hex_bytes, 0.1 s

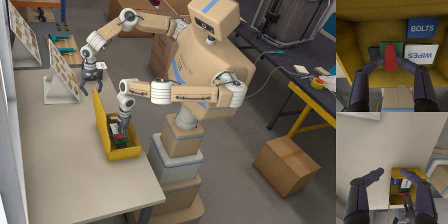R -201 988 1272, 12 99 -11, 92 -7 40, 37, tips 0 -27 146, 0 26 147. L -13 1080 1084, 1 100 0, -39 0 92, 23, tips 0 17 146, 0 -23 146. Base. Camera 1942, 13 62 77, 98 -21 0

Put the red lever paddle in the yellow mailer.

800800800800800800B5A800800800800800800800800800800800800D2D80083480D8007B280D800800800
